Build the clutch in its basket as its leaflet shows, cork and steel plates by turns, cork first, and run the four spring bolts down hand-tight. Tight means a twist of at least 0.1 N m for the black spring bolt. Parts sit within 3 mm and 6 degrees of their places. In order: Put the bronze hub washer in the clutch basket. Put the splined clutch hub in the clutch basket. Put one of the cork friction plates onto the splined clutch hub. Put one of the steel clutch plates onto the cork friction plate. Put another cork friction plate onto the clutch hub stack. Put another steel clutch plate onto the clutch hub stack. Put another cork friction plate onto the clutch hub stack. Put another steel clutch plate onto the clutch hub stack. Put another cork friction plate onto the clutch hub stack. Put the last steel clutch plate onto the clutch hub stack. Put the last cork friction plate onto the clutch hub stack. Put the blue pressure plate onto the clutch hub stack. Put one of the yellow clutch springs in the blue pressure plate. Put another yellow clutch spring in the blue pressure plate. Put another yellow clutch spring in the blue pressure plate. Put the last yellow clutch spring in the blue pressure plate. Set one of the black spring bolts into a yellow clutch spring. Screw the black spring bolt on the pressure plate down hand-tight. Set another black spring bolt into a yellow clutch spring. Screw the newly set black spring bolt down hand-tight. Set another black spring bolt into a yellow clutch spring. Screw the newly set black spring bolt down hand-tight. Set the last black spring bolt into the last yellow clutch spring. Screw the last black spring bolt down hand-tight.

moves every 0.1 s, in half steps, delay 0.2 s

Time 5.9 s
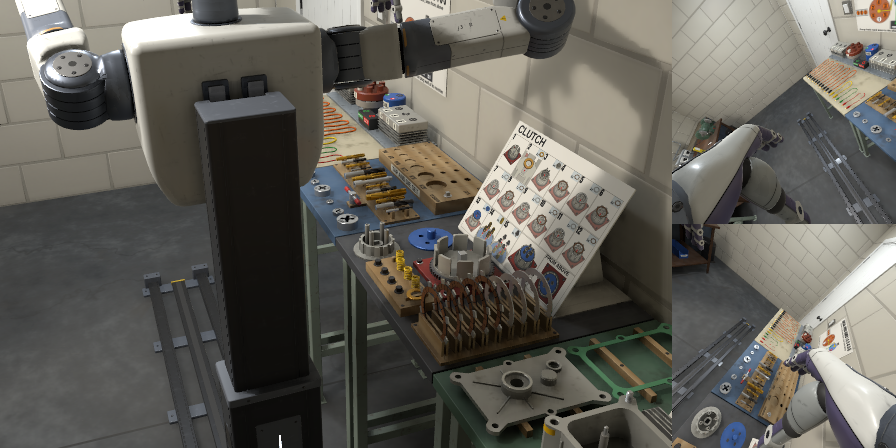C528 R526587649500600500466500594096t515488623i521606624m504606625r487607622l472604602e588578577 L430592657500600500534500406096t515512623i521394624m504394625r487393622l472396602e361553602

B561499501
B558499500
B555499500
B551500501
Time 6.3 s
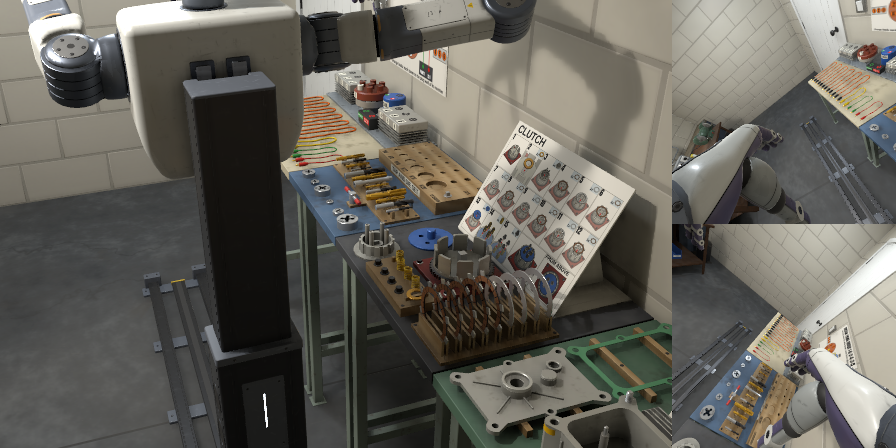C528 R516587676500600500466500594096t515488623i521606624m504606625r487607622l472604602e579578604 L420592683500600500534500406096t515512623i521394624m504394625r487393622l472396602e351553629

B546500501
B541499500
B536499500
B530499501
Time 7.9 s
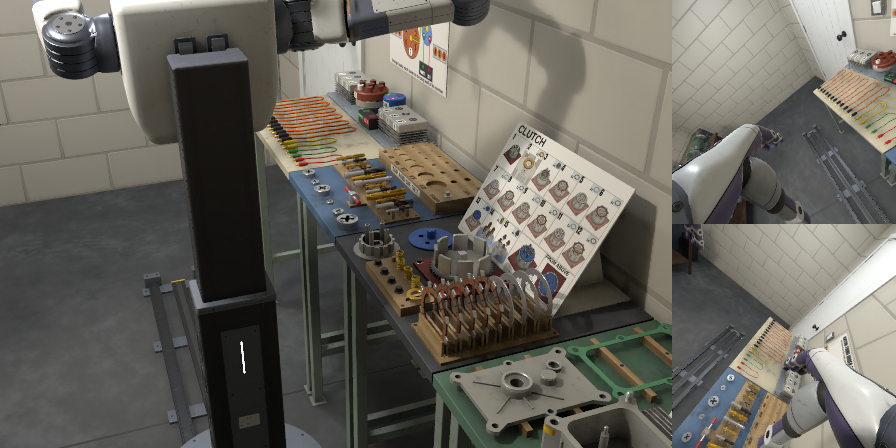C528 R507587711500600500470500595096t515488623i521606624m504606625r487607622l472604602e567578637 L411591722500600500531500405096t515512623i521394624m504394625r487393622l472396602e341553670

B500500458
B500500453
B500500448
B500500443
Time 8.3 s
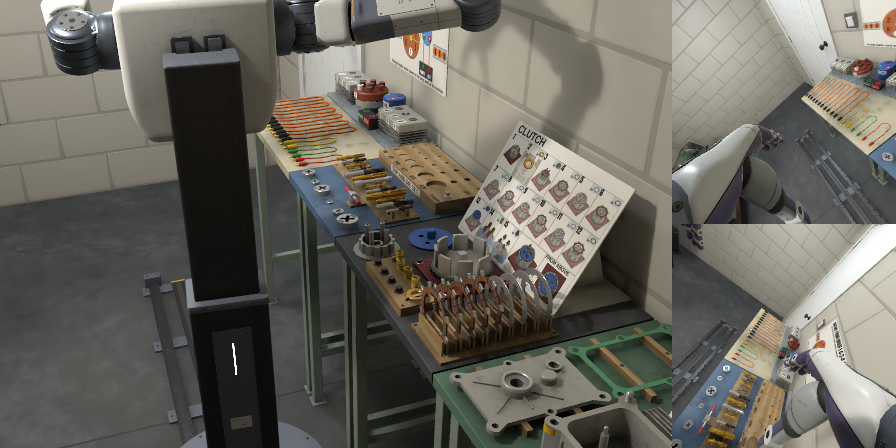C528 R516587705500600500478500598096t515488623i521606624m504606625r487607622l472604602e570578623 L422592724500600500522500402096t515512623i521394624m504394625r487393622l472396602e349553680

B500500439
B500500435
B500500431
B500500428
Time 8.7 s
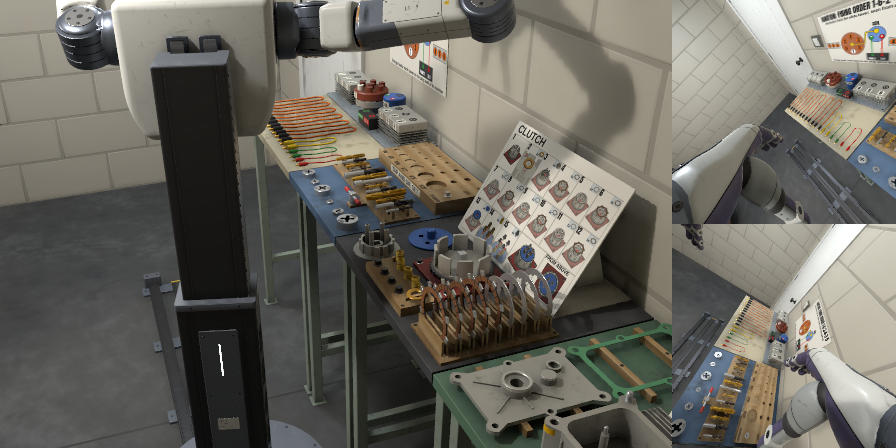C528 R534587688500600500497500600096t515488623i521606624m504606625r487607622l472604602e571578600 L445592724500600500504500400096t515512623i521394624m504394625r487393622l472396602e363553693

B500500426
R500500500 B500500422
B500500419
B500500417
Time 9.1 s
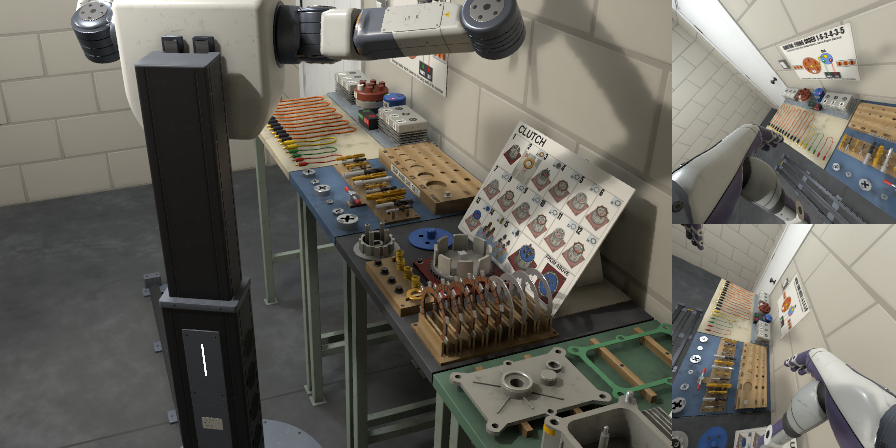C528 R550587664500600500518500598096t515488623i521606624m504606625r487607622l472604602e568578571 L471592719500600500482500402096t515512623i521394624m504394625r487393622l472396602e384553707

B500500416
B500500416
B500500415
B500500414
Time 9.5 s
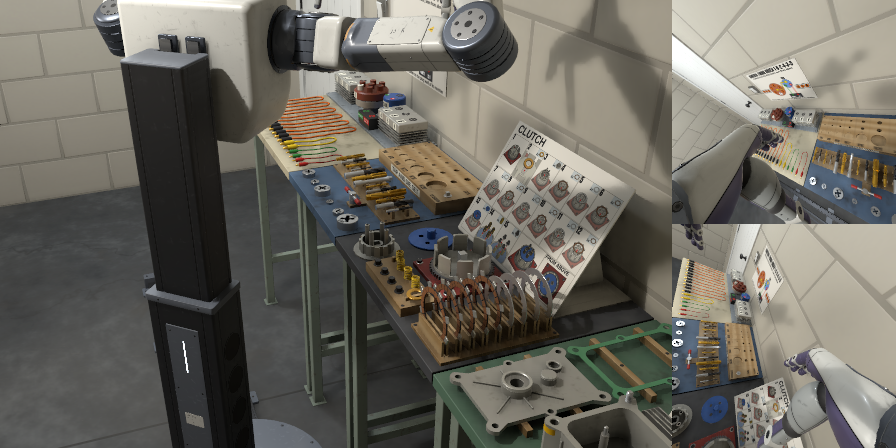C528 R561587634500600500542500591096t515488623i521606624m504606625r487607622l472604602e556578539 L498592707500600500458500409096t515512623i521394624m504394625r487393622l472396602e411553716

B500500413
B500500413
B500500414
B500500416
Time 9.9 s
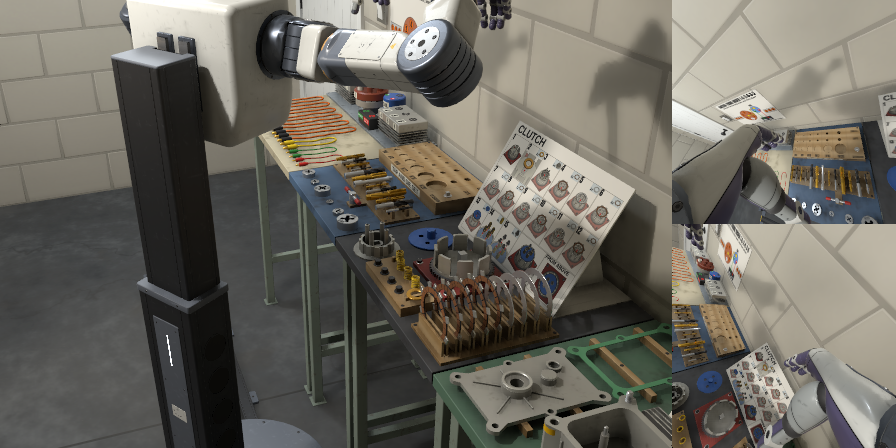C528 R565587601500600500564500577096t515488623i521606624m504606625r487607622l472604602e535578510 L523592687500600500437500423096t515512623i521394624m504394625r487393622l472396602e441553718

B500500418
B500500419
B500500421
B500500425
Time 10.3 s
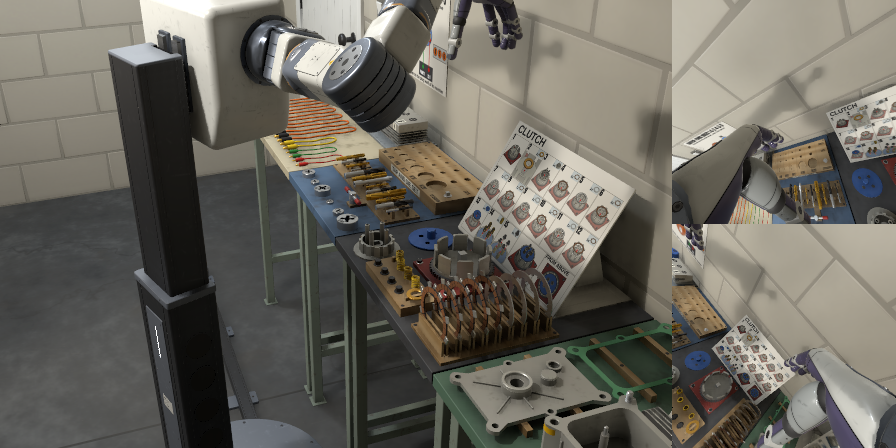C528 R560587567500600500581500558096t515488623i521606624m504606625r487607622l472604602e508578488 L541592662500600500419500441096t515512623i521394624m504394625r487393622l472396602e470553713

B500500427
B500500431
B500500434
B500500438
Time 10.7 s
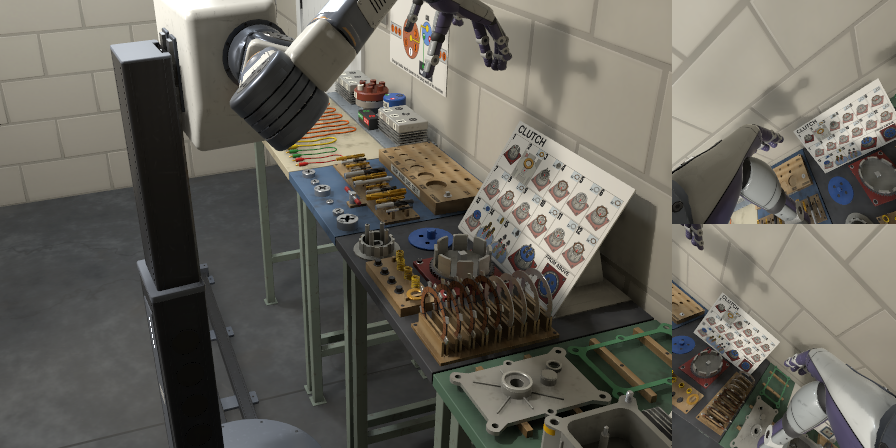C528 R549587540500600500592500538096t515488623i521606624m504606625r487607622l472604602e480578474 L552592636500600500408500461096t515512623i521394624m504394625r487393622l472396602e494553702

B500500442
B500500447
B500500451
B500500456
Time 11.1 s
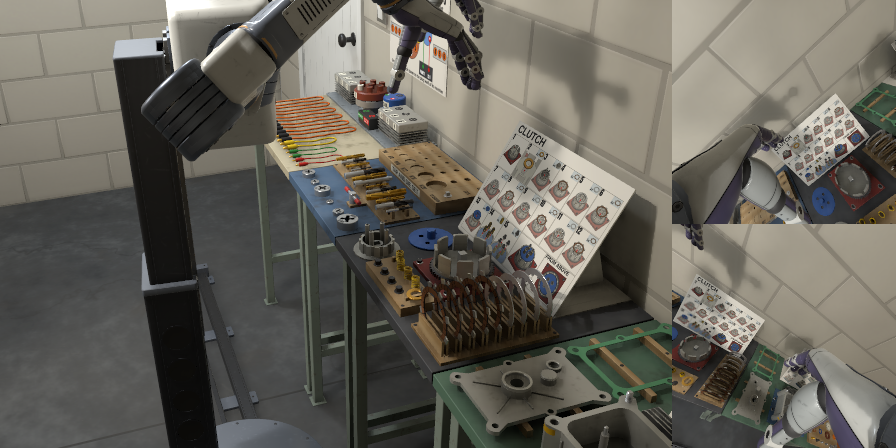C528 R535587519500600500598500520096t515488623i521606624m504606625r487607622l472604602e455578468 L556592613500600500402500480096t515512623i521394624m504394625r487393622l472396602e512553689

B500500461
B500500467
B500500473
B500500478
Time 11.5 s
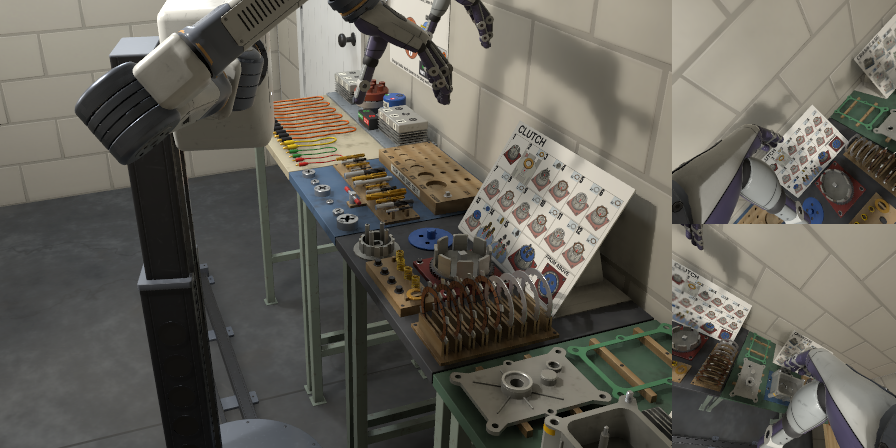C528 R522587506500600500600500507096t515488623i521606624m504606625r487607622l472604602e436578466 L556592597500600500400500493096t515512623i521394624m504394625r487393622l472396602e523553678

B500500483
B500500489
hold
hold
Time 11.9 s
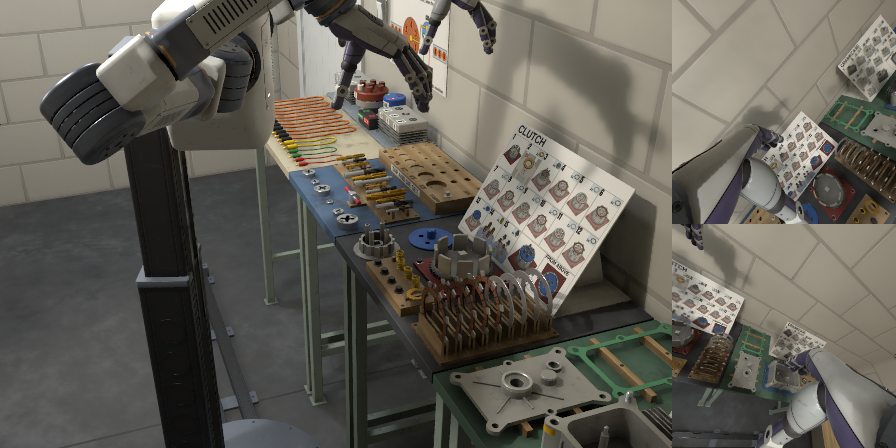C528 R515587501500600500600500500096t515488623i521606624m504606625r487607622l472604602e427578466 L555592588500600500400500500096t515512623i521394624m504394625r487393622l472396602e528553672

hold
hold
Li498500500m500513500r500505501
Li496500500m500539491r500528499l501515506
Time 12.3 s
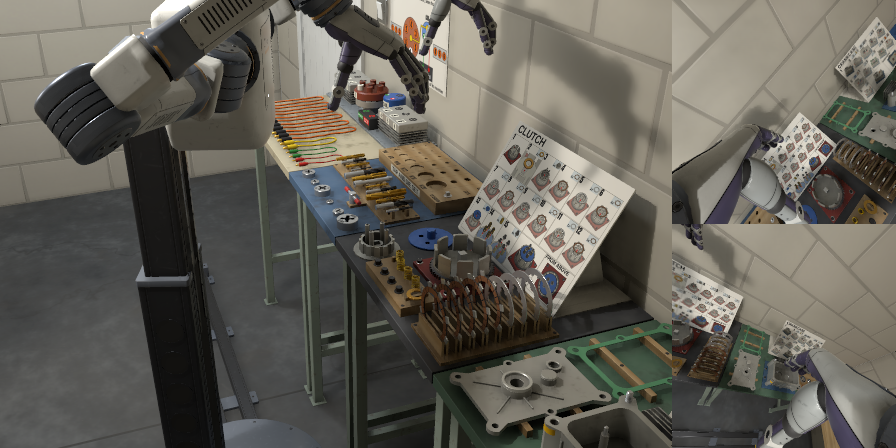C528 R515587500500600500600500499096t515488623i521606624m504606625r487607622l472604602e426578466 L555592587500600500400500501096t515512623i521394624m504394625r487393622l472396602e528553671

Li495500500m501557468r501560478l505546502
Lm502547454r502559452l507563478
Li498500500m502523460r504535447l506548454
Ll503520459
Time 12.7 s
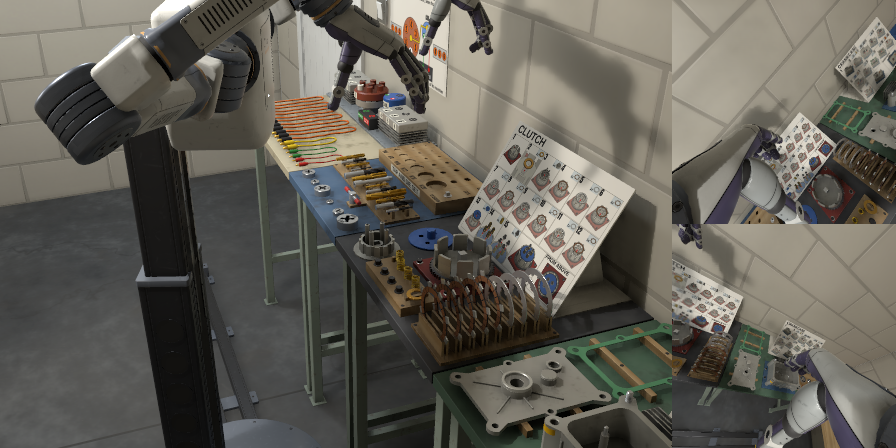C528 R515587500500600500600500499096t515488623i521606624m504606625r487607622l472604602e426578466 L555592587500600500400500501083t515512623i517394624m504433615r486425619l473414609e528553671

Lm501501492r500500488l501501477
Lr500500497l501500495
Lm500500499l501500498
Ri501500500r500495501 Ll500500498
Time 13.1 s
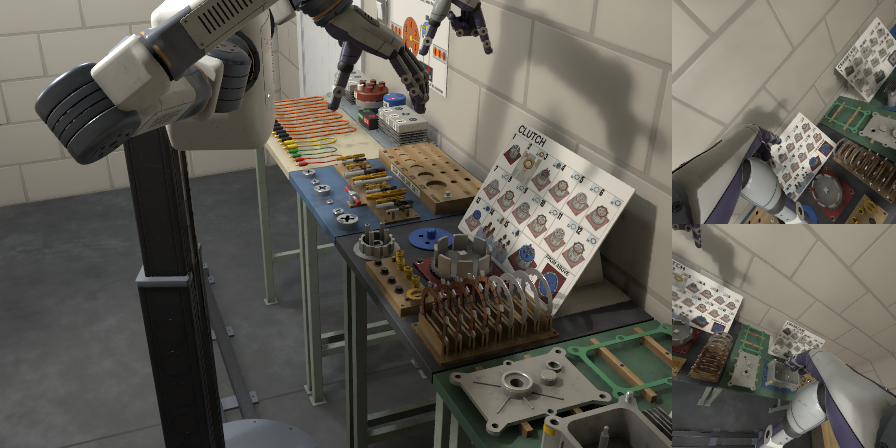C528 R515587500500600500600500499096t515488623i521606624m504606625r487607622l472604602e426578466 L555592587500600500400500501072t515512623i516395624m506456575r490460567l478462563e528553671

Rm501500500r500472499l501485506 Ll500500499
Ri502500500m502500500r501440477l505454502 Ll500499499
Rr502441452l507437478
Rr505466447l506452454
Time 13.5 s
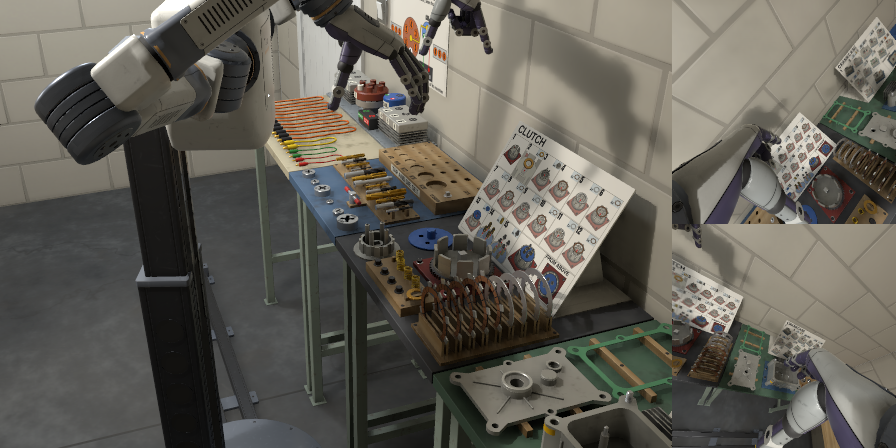C528 R515587500500600500600500499096t515488623i522605624m504606625r487588622l472596606e426578466 L555592587500600500400500501072t515512623i516395624m506456574r490460566l479462561e528553671

Rr503492468l504481457
Rr500499492
Rr500500498l501500496
Rr499500497l501500498
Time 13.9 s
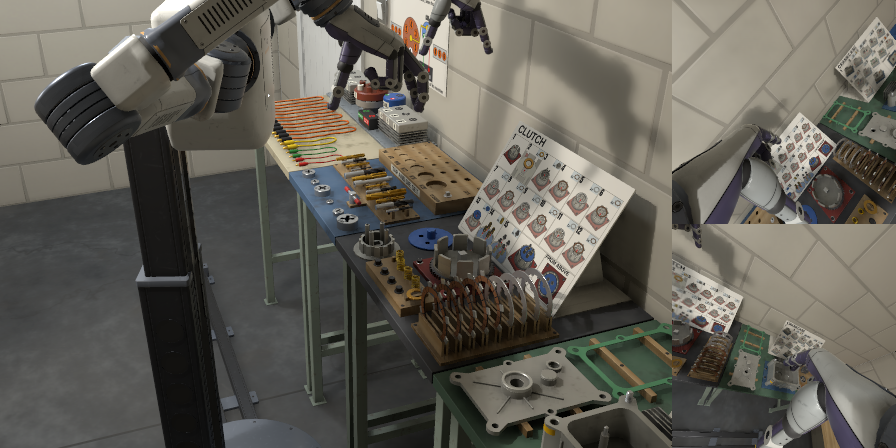C528 R515587500500600500600500499096t515488623i523606624m506606625r491540569l478538564e426578466 L555592587500600500400500501072t515512623i516395624m506456574r490460566l478461560e528553671

R502502504503500502500
R506504513508500502500
R512508523516498505500
R516512535524498507500e522498494
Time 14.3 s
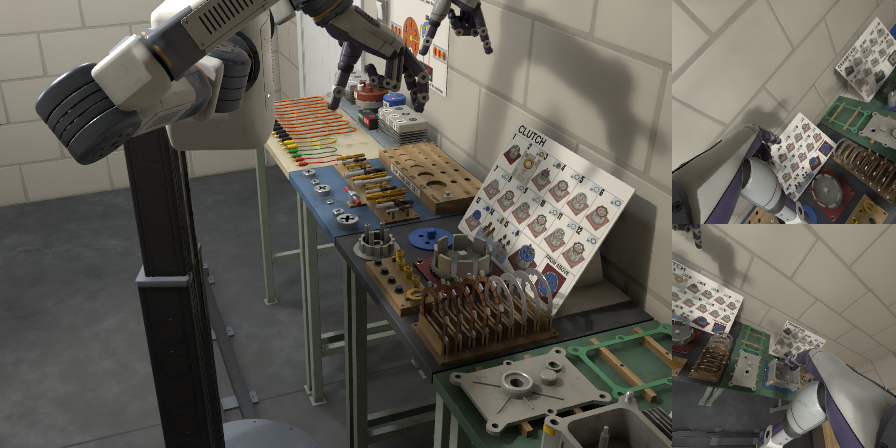C528 R515587500500600501600500499096t515488623i523606624m506606625r490540566l479539561e426578466 L555592587500600500400500501072t515512623i516395624m506456574r490460566l478461560e528553671

R522516546532498512500e530498492
R525518557541500517500e540498491
R527518565548500521500e544504489
R529516573556502527500e551510488
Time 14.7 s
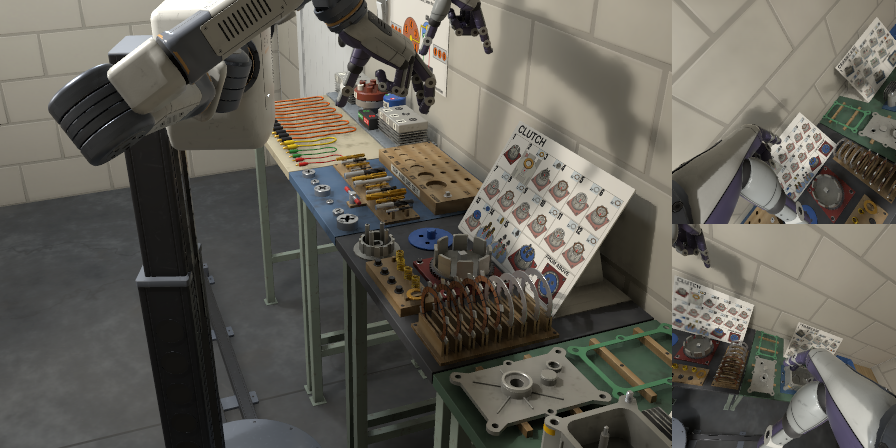C528 R518589509493598519600507501096t515488623i523606624m506606625r490540566l479539560e430578465 L555592587500600500400500501072t515512623i516395624m506456574r490460566l478461560e528553671

R530514578562506532500e557514490
R530510583570508539500e559520491
R532506584576512548500e562530493
R536500580580516557500e563538496
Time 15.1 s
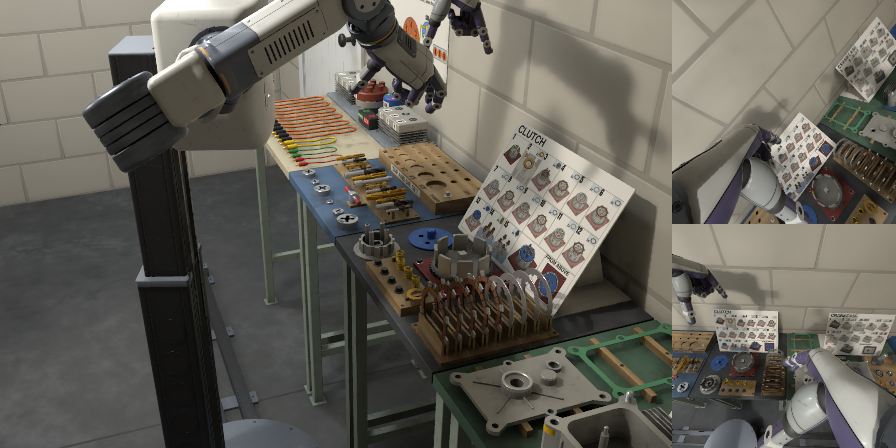C528 R523592525476580555597525505096t515488623i523606624m506606625r490540566l479539560e441579463 L555592587500600500400500501072t515512623i516395624m506456574r490460566l478461560e528553671

R545498573584518566500
R553494559585520576500
R565498548589524588500e557570506
R578504530592526596500e548582510
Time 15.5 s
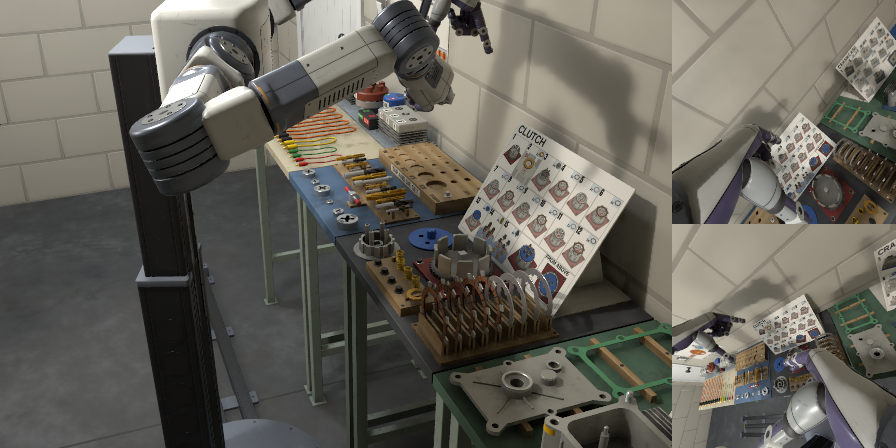C528 R530590542462526589581556518096t515488623i523606624m506606625r490540566l479539560e454587461 L555592587500600500400500501072t515512623i516395624m506456574r490460566l478461560e528553671

R593520511597528607500e539596516
R612542499601532616500e531604523
R619566503595536615500e523600528
R610580519577536602500e520584528
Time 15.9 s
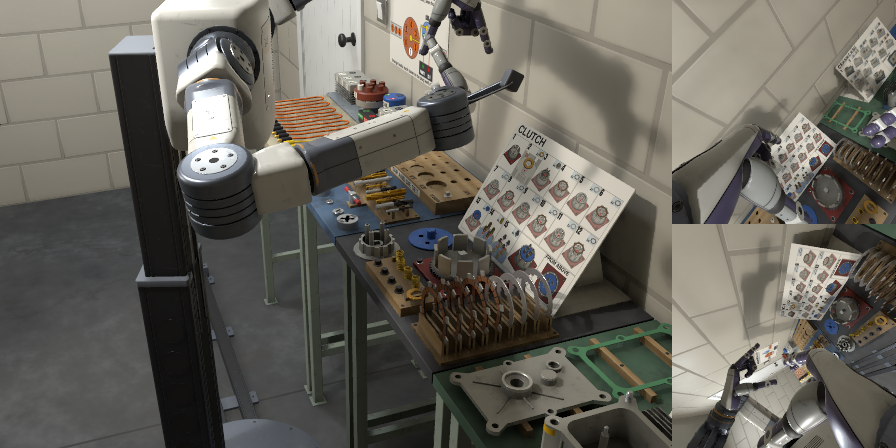C528 R548589547489447584539576553096t515488623i523606624m506606625r490540566l479539560e464603463 L555592587500600500400500501072t515512623i516395624m506456574r490460566l478461560e528553671

R592586534557534588500e521562527
R579592540545532585500e523546523
R575606531544530598500e524536522
R575622510553528615500e526524518
